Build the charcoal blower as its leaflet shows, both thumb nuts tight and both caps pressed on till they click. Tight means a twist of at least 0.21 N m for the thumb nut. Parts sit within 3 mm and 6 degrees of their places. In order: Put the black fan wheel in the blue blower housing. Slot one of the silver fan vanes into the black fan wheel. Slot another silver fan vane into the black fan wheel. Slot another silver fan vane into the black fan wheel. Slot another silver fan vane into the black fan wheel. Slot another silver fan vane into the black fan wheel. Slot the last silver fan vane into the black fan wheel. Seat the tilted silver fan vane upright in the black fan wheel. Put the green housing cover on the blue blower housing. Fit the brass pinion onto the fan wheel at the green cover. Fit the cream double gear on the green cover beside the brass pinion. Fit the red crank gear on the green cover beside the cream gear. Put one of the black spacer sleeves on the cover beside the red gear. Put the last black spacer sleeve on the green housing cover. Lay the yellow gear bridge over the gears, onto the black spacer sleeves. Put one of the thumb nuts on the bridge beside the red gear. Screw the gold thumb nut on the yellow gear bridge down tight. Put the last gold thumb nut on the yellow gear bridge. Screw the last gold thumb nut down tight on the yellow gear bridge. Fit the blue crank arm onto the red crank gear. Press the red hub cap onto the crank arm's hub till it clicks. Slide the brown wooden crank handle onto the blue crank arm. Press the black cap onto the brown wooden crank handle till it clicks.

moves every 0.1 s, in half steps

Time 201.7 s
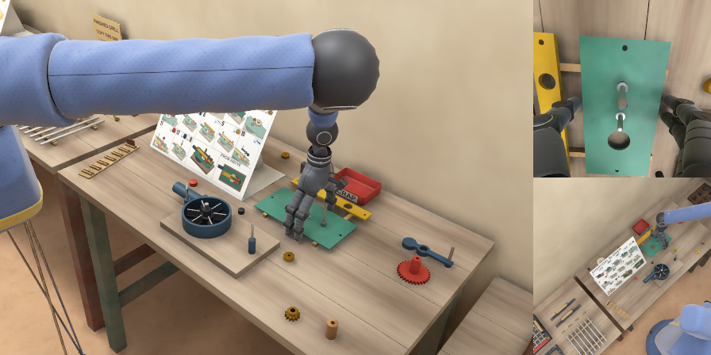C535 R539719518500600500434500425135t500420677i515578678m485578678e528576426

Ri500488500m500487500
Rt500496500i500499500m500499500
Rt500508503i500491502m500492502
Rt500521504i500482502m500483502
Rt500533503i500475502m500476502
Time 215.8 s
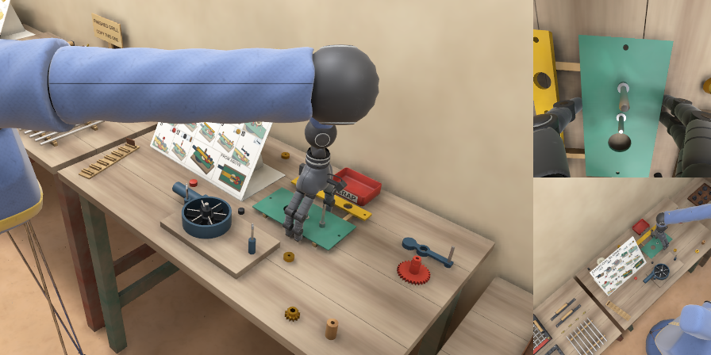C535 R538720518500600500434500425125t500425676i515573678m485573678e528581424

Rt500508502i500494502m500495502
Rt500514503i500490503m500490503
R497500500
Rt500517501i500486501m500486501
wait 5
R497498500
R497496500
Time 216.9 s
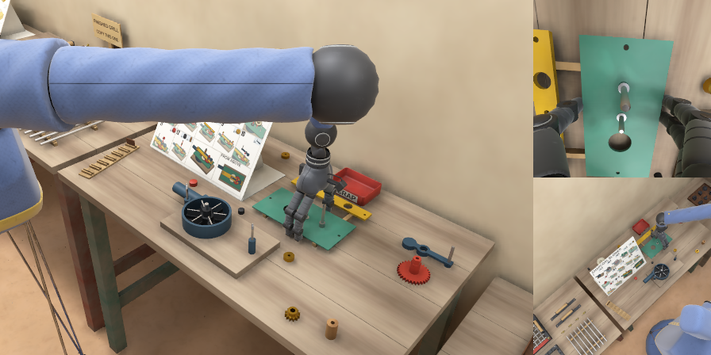C535 R538720518500600500434500425123t500427677i515572678m485572678e528581424

R497494500
R497492500
R497490500
R497488500
R497488500
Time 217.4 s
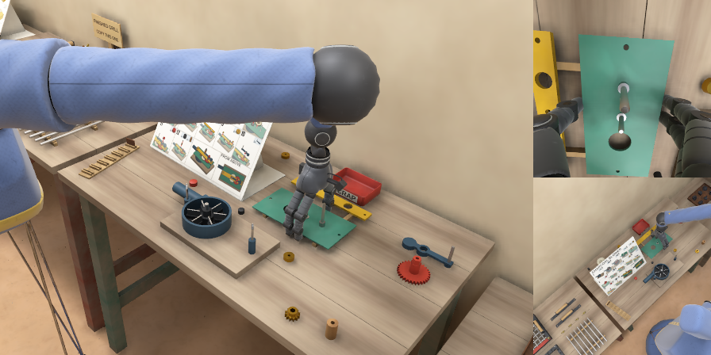C535 R538719518500600500434500425122t500427677i515572678m485572678e528580423

hold
R499492501
hold
hold
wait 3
R497492500
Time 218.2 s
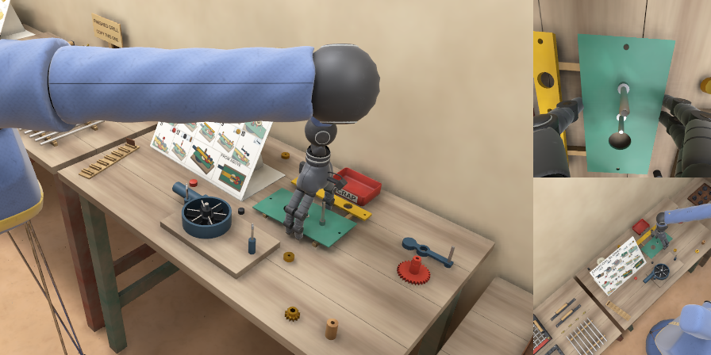C535 R538718518500600500434500425122t500427677i515572678m485572678e528580423

R497490500
R497488500
R497484500
R497484500
R497484500
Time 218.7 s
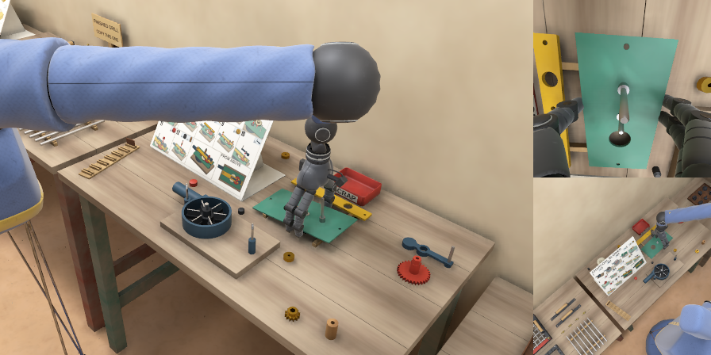C535 R538716518500600500434500425122t500427677i515572678m485572678e528579422

R497486500
hold
R497492500
hold
hold
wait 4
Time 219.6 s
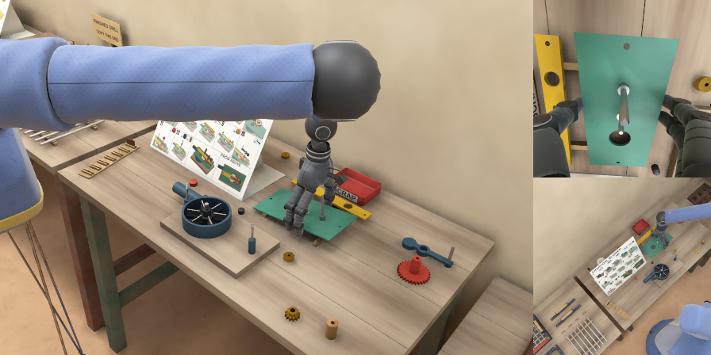C535 R538715518500600500434500425122t500427677i515572678m485572678e528578422

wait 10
R496498501
R496500501
R497504500
R497504500
R497506500
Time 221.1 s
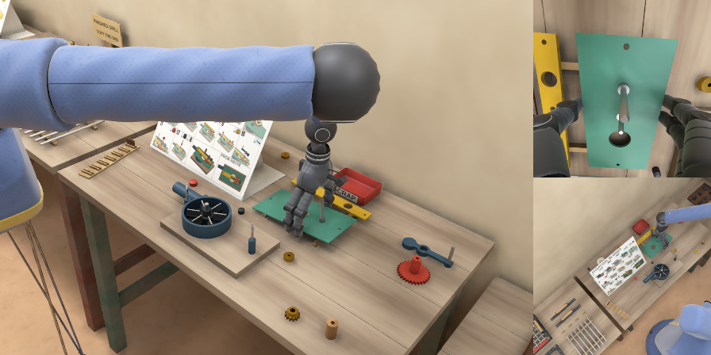C535 R538717518500600500434500425122t500427677i515572678m485572678e528579423

R499506501
R499506501
R497504500
R497504500
R497502500
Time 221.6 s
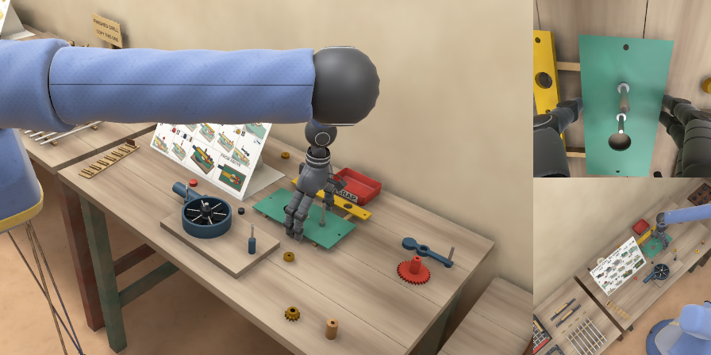C535 R538719518500600500434500425122t500427677i515572678m485572678e528581423

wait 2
R497498500t500508501i500493501m500494501
Rt500501500i500500501m500500501
Rt500499500i500502500m500502500
Rt500497500i500503500m500503500
Rt500497500i500503500m500503500
hold
Ri500502500
hold
R496498501500500500500i500501500
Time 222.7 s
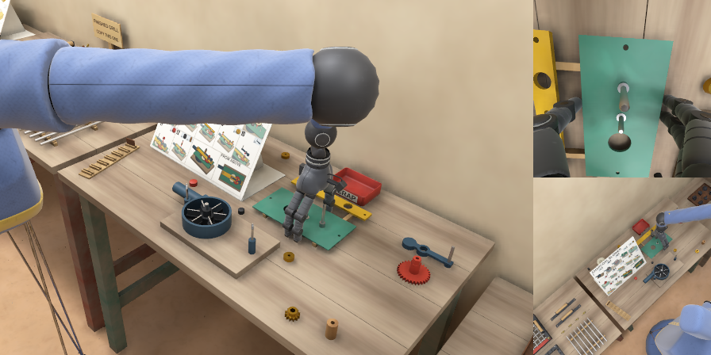C535 R538720518500600500434500425131t500422677i515576678m485576678e528581423

hold
R494496503499500501500i500501500
R493496504
R493498504
R496500501i500499500
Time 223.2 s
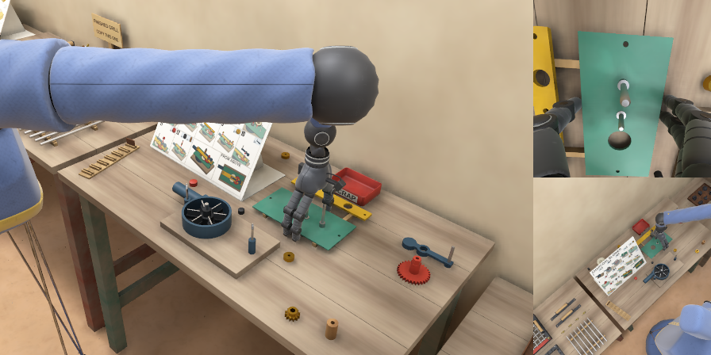C535 R537720519499600499434499425132t500422677i515577678m485577678e528581425

R496502501
hold
R497502500t500500501
hold
hold
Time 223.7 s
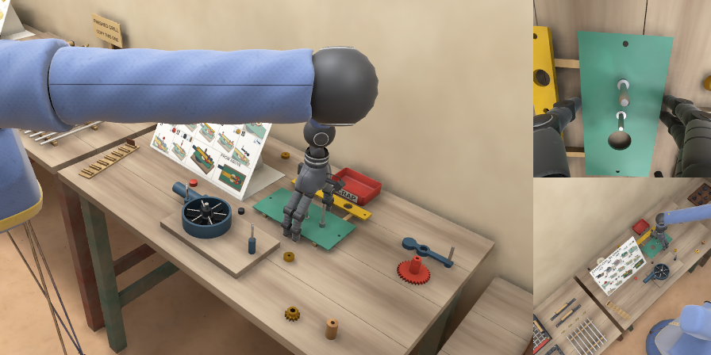C535 R537720519500600500434500425132t500422677i515576678m485577678e528581424

Rt500508500i500492500m500492500
Rt500505501i500496501m500496501
Rt500517502i500487502m500487502
R497504500t500529501i500479502m500479502
Rt500532501i500476502m500476502
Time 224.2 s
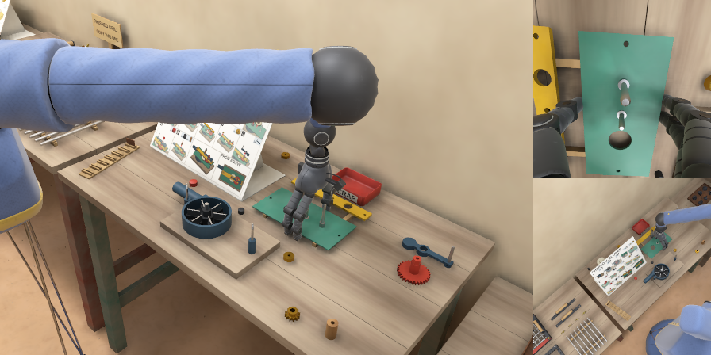C535 R537720519500600500434500425122t500427677i515572679m485572679e528581424

hold
Rt500530500i500476501m500476501
Rt500530500
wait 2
R496502498
R496500498
R497498500
R497494500
R496492498
R496488498
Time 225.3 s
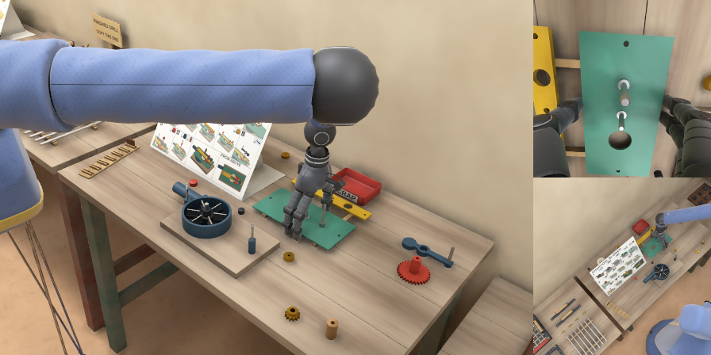C535 R537719519499600499434499425121t500427677i515571678m485571679e528581424

R497484500
R497480500
R497482500
R496480501
R497482503e500492503
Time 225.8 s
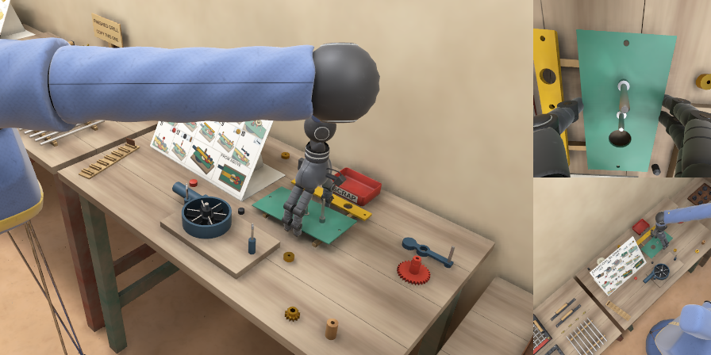C535 R537716519499600499434499425121t500427677i515571678m485571679e528579424

R499486501e500492503
R499490501
R497492500
hold
hold
hold
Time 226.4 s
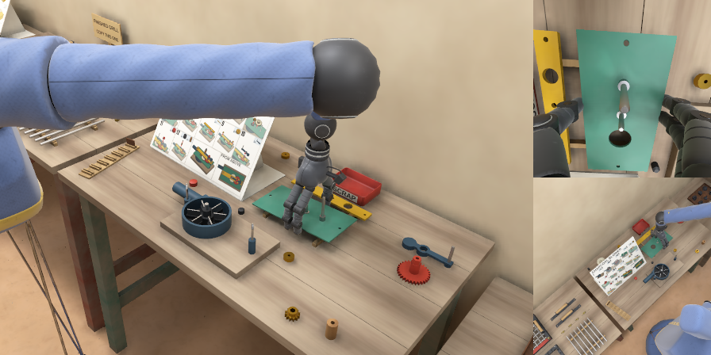C535 R537715519499600499434499425121t500427677i515571678m485571679e528578424

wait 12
R497484500
R496470498503500500500
R496456498
R494450497503500500500
R492444497503500503500
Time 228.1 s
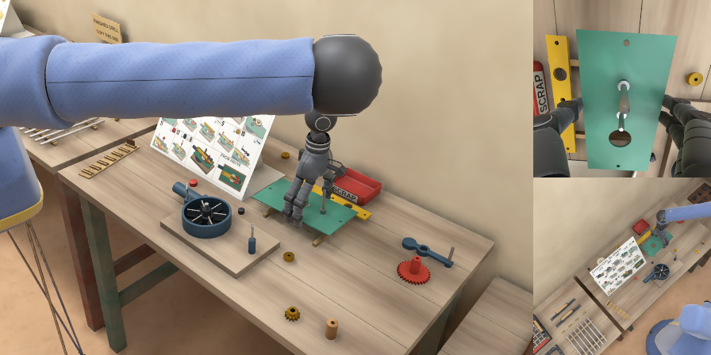C535 R537709519499600501434500425121t500427677i515571678m485571679e528575420

R489444494503500503500
R482448489503500503500
R475454482e494482467
R470460476501502501500e494484467
R464466473501500501500e495490462
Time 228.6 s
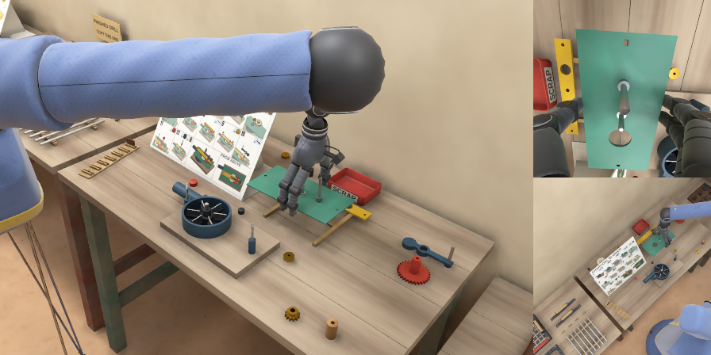C535 R532696515498600503434501425121t500427677i515571678m485571679e526570412

R460472474503500503500e495494462
R454480474
R451482479
R451484488501500501500
R449488498
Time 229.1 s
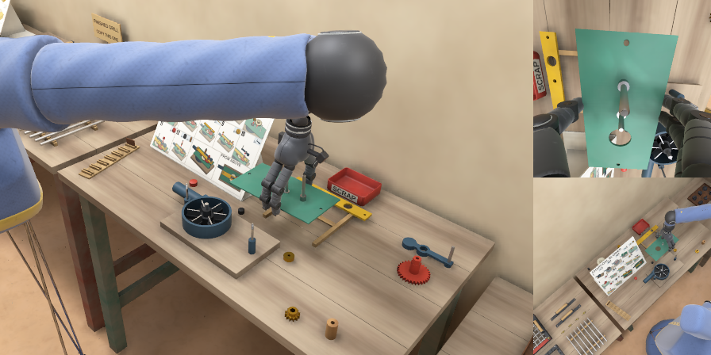C535 R521692509497600505434502425121t500427677i515571678m485571679e525568404

R447490505500500503500
R444494513
R444496519e503500521
R442498520e503498527
R442496520e503500524
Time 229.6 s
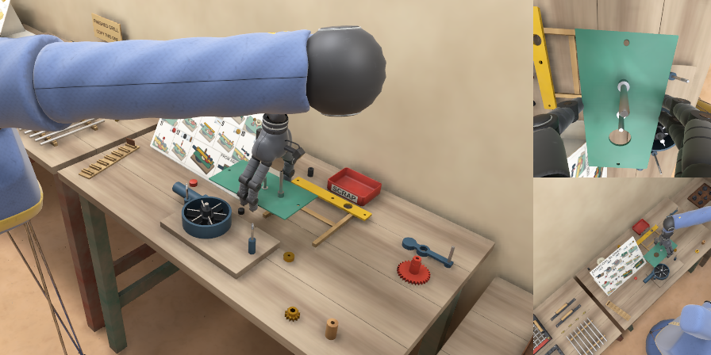C535 R507692512496600505434501425121t500427677i515571678m485571679e526568408

R451494518e503502519
R457494515501500501500e502504517
R467496511e502502511
R474496507
R486494505
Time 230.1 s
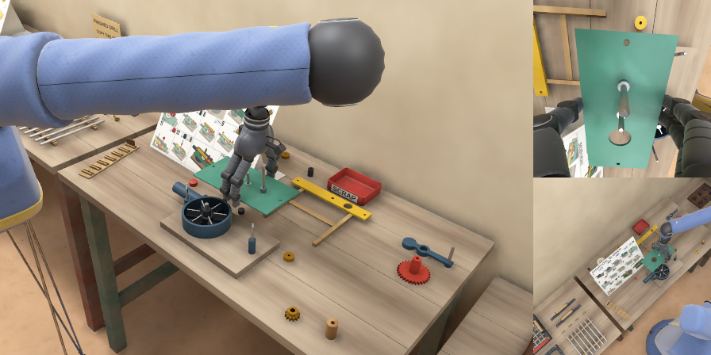C535 R497691516496600505434501425121t500427677i515571678m485571679e526567414

hold
R497496500
hold
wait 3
R493494495
R486494488501500501500
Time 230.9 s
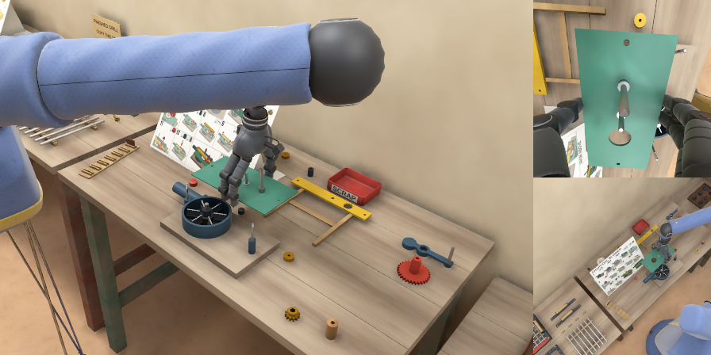C535 R497692515496600505434501425121t500427677i515571678m485571679e526568414

R480496481
R474498475501500501500
R472498472501500501500
R470496470
R469496472503500503500
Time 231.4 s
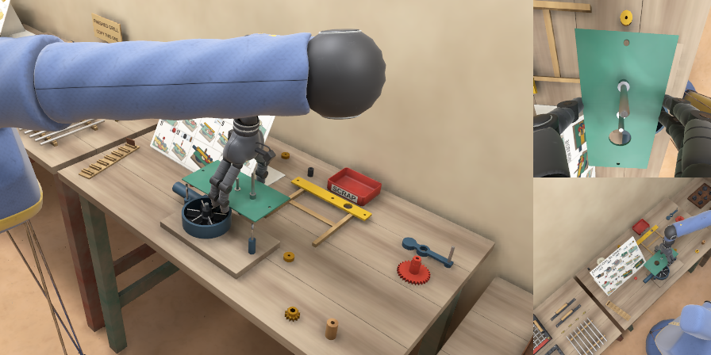C535 R491692509495600506434501425121t500427677i515571678m485571679e526569407

R469496472e495504464
R472496472
R472496472500500503500
R474500475
R478502479
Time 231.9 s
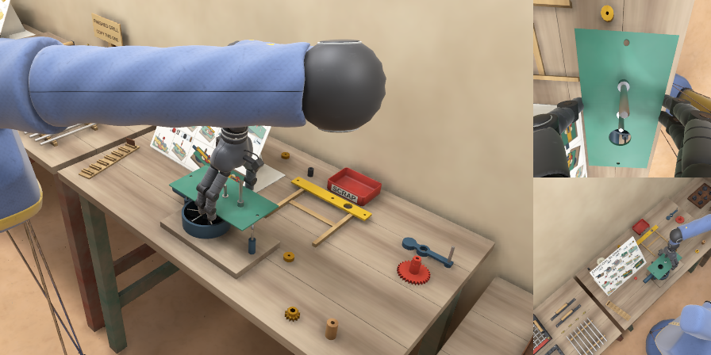C535 R484692502493599508434501425121t500427677i515571678m485571679e525571401

R484504485
R488502490
R492498494
hold
hold
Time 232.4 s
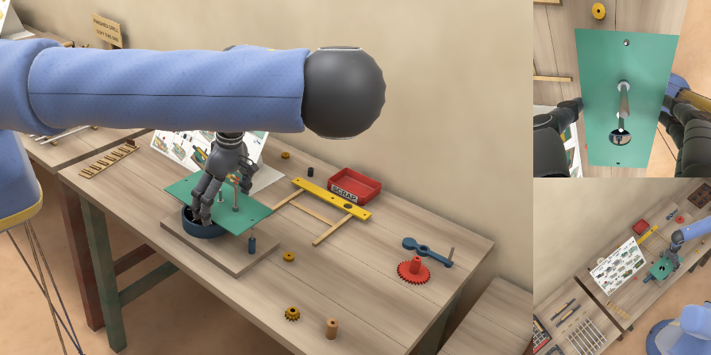C535 R482694499493599507434501425121t500427677i515571678m485571679e525572399

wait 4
R497496503
hold
R499498501
hold
R497498500
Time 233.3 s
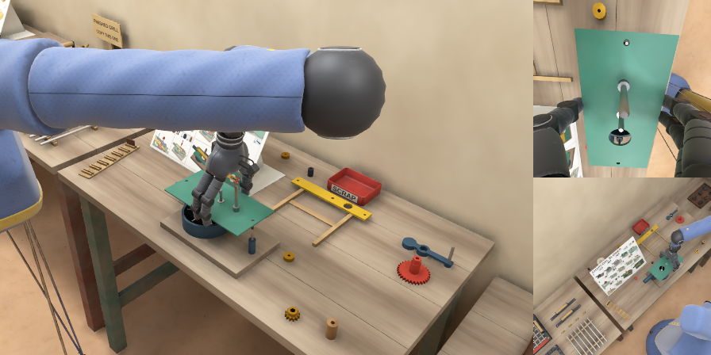C535 R482694499493599507434501425121t500427677i515571678m485571679e525572399

R497498500
R497500500
R497500500
R497500500
R497500500
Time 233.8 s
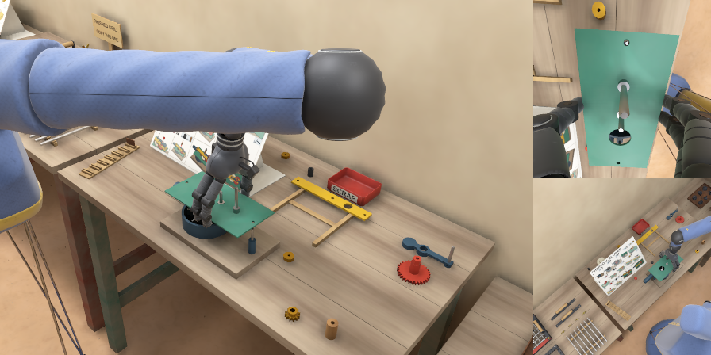C535 R482695499493599507434501425121t500427677i515571678m485571679e525573400

R497500500
R497500500
hold
hold
hold
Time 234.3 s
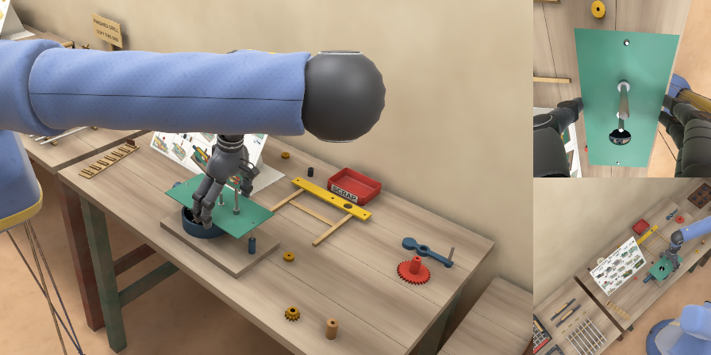C535 R482696499493599507434501425121t500427677i515571678m485571679e525573400

hold
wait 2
R496496501
R496498501
R497502500
R497502500
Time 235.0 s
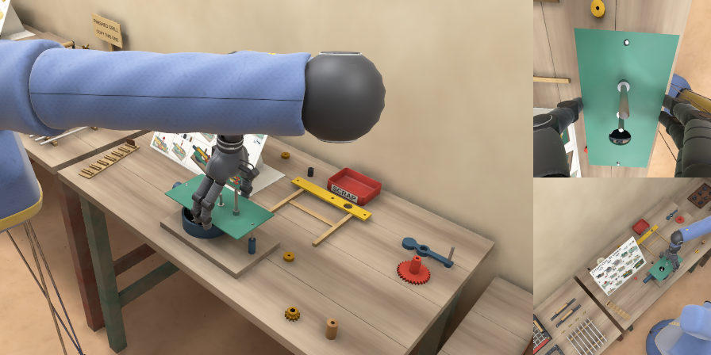C535 R482697499493599507434500425121t500427677i515571678m485571679e525574400

R497502500
R496502501
R496504501
R499506501e499504493
R499506501e499504493
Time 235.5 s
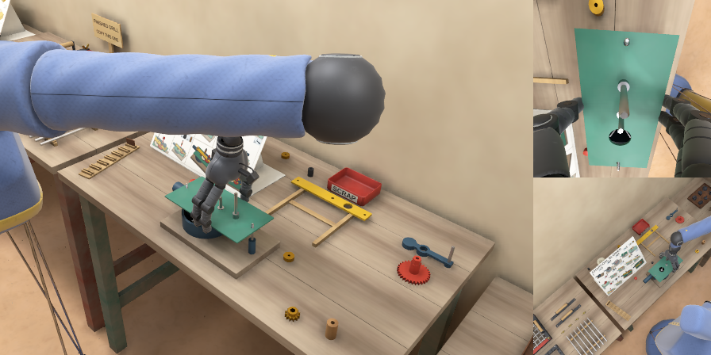C535 R482700499493599507434501425121t500427677i515571678m485571679e525575401

R497506500e499506493
R497506500e500508494
R497508500e500510494
R497506500e500508492
R497508500e500510492
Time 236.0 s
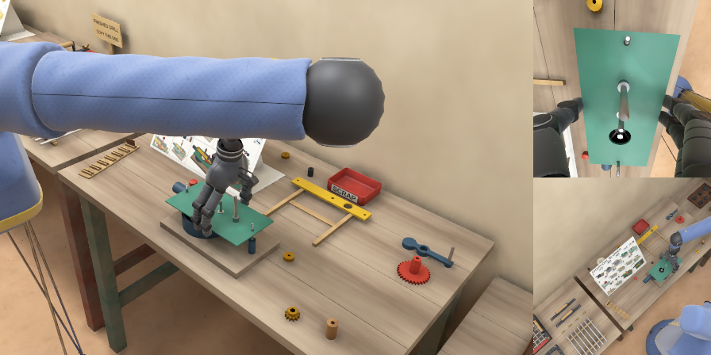C535 R482703499493599507434501425121t500427677i515571678m485571679e525576401

R499508501e500508492
R497508503e500508494
R497506500e499508493
R497504500e499510493
R497504500e500508492
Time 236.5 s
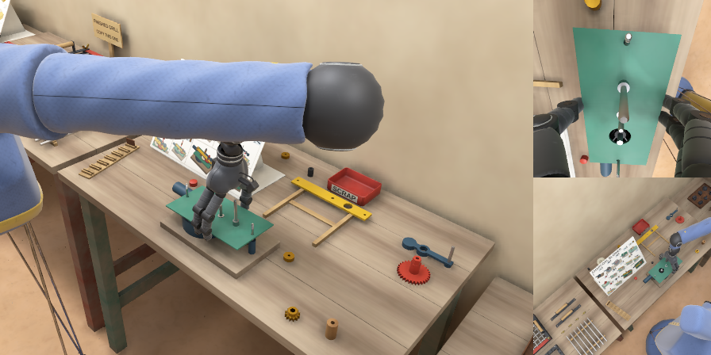C535 R482706499493599507434500425121t500427677i515571678m485571679e526578402

R497504503e500506494
R496502501e500504492
R497504500e499508493
R499500501e499504493
R497502500e499506493
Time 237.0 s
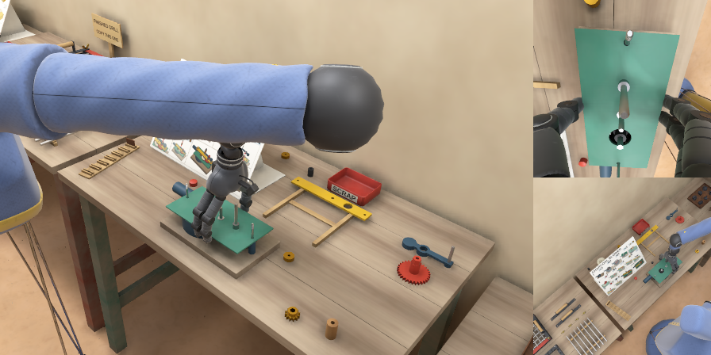C535 R482708500493599507434501425121t500428677i515571678m485572678e526579402

R497498500e499504493
R497500500e500502492
R499502501e500504494
R497494500
R497494500500500500500
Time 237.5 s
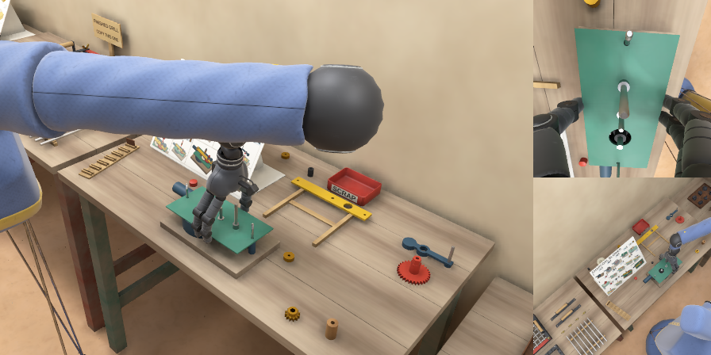C535 R482708499493599508434501425121t500428677i515571678m485572678e526579402

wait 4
R499498501t500522501i500484501m500484501
Rt500506501i500495501m500495501
R497498500t500499500i500501500m500501500
Rt500497500i500502500m500502500
Rt500497500i500503500m500503500
Rt500495500i500504500m500504500
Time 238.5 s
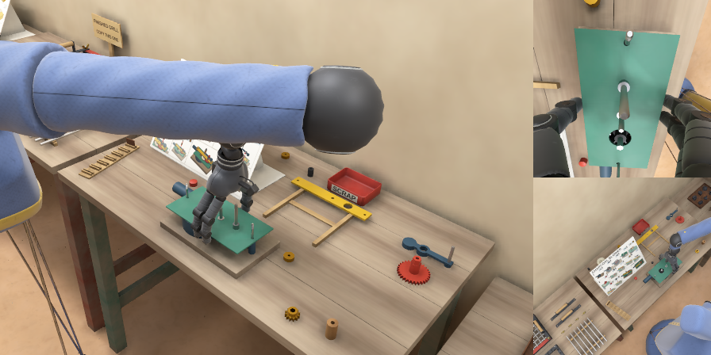C535 R482708499492599508434501425129t500424677i515574678m485575678e526579402

Rt500493500i500507500m500507500
Rt500495500i500505500m500504500
hold
Ri500501500
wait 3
R497494500
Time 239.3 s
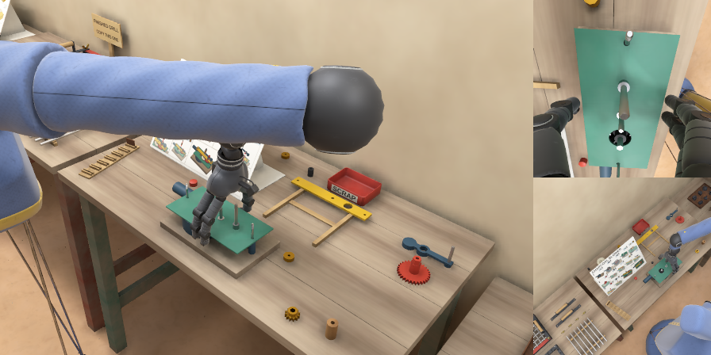C535 R482708499492599508434501425140t500418677i515581678m485580678e526579402

R497492500
R497492500
hold
hold
R497496500
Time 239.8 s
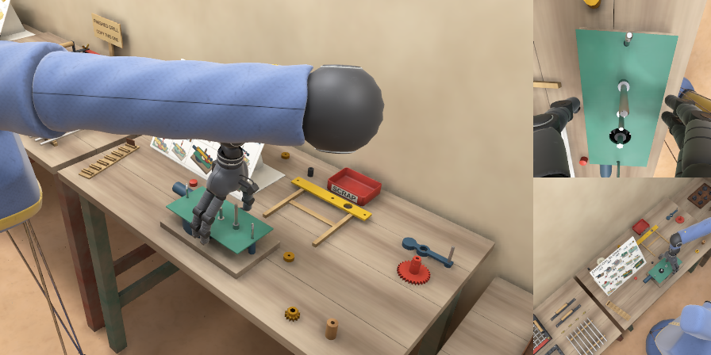C535 R482707499492599508434501425140t500418677i515581678m485580678e526579402

R497488500
R496478501
R496464501
R494452500
R493446501497500497500
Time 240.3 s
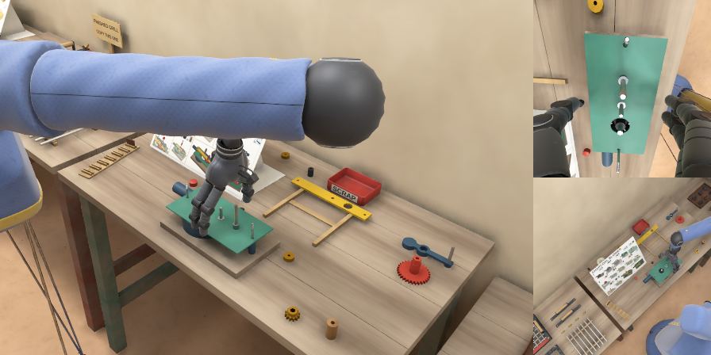C535 R482699499493599508434501425140t500418677i515581678m485580678e525576400

R489448502495500494500
R486448505493500493500e500460530
R487448504492500494500
R489452502492500494500
R489460502493500495500
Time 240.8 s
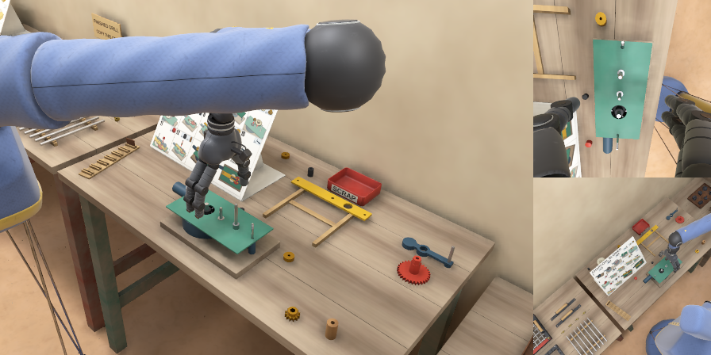C535 R479686500499600502434501425140t500418677i515581678m485580678e525566407

R491468502496500496500
R493476501496500496500
R494486500
hold
hold
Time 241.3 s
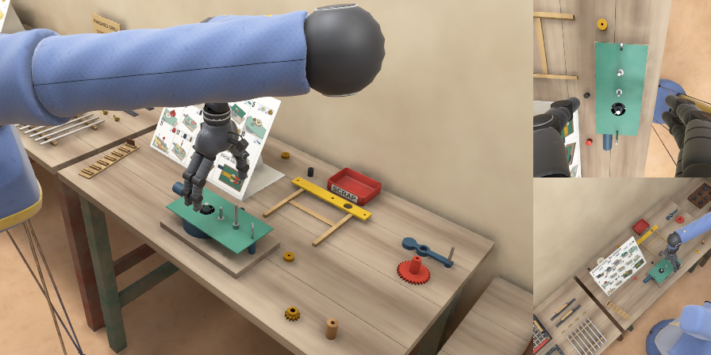C535 R478683500501600500434501425140t500418677i515581678m485580678e525562410

hold
hold
R509498489t500509500i500492500m500492500
R524498473t500512500i500488500m500488500
R540498452t500511500i500488500m500488500e487510414
R550496439t500507500i500488500m500488500e481512399
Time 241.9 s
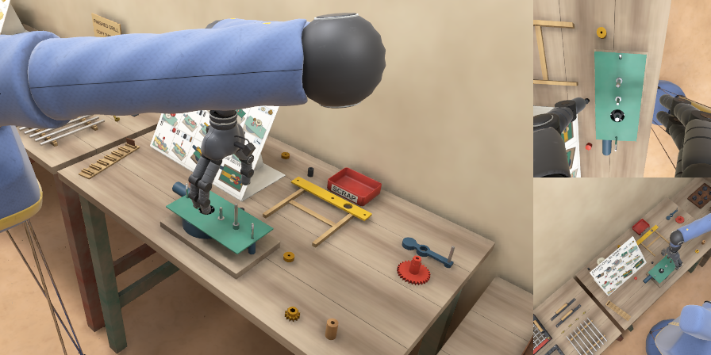C535 R484683495500600500434500425119t500429677i515570678m485570678e524563402

R558496433500500500500i500488500m500488500e477518391
R561496431t500504500i500488500m500488500e474522394
R561502428t500506499i500488500m500488500e471524397
R556508427t500508499i500488500m500488500e468528399
R553514425t500509500i500488500m500488500e465534405
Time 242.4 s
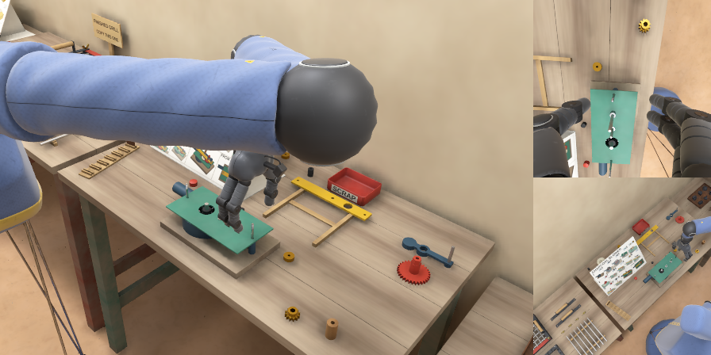C535 R500684476500600501434500425093t500437677i515553678m485552678e517568374

R549520423t500509500i500488500m500488500e462536408
R546526423t500510500i500490500m500495500e461536416
R546530423t500509500i500495500m500495500
R543532426t500512500i500496500m500496500
R542534427t500512500
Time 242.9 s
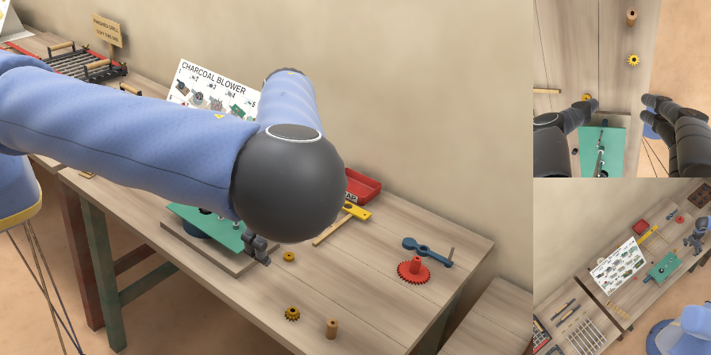C535 R513691456500600500434500425067t500451677i515540678m485541678e507578352

R540536431t500503500i500495500m500496500
R534540439t500502500i500499500m500499500
R528548453t500503499i500498499m500497499
R520552466t500509499i500495499m500494499
R512548478t500501500i500500499m500499500
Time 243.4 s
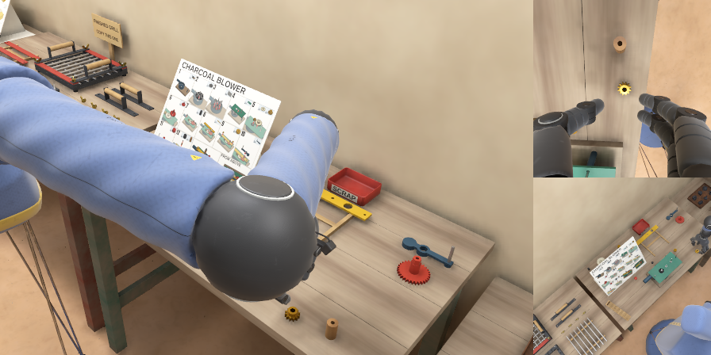C535 R522702442500600500434500425056t500459676i515537678m485537678e500585342

R505534487t500500501i500502501m500502501
R500516494i500504501
hold
Rm500501500
hold
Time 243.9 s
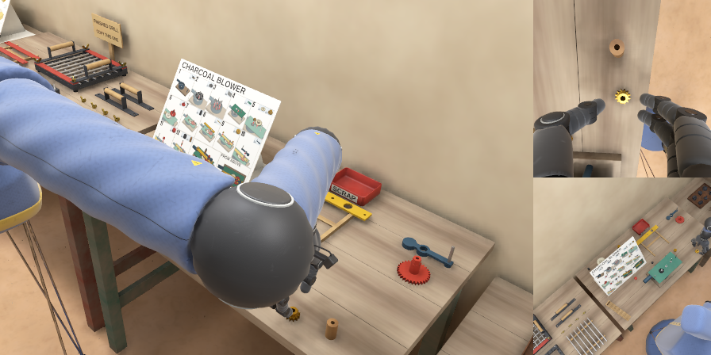C535 R523709439500600500434500425055t500460677i515538678m485538678e499586341

hold
Rt500499500m500501500
Rt500492502i500508502m500508502
R497498500t500475505i500524504m500524504
Rt500460502i500535502m500535502
Rt500459498i500543498m500543498
Rt500472496
